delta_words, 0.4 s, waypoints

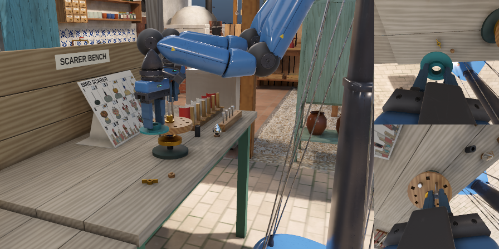R -62 258 1286, 0 100 0, 88 0 47, 15. L -99 259 941, 0 100 0, 60 0 80, 40. Base. Camera 464, 0 27 96, 100 2 0

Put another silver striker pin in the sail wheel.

R down 10 close 7 L right 0 close 11 B500500500
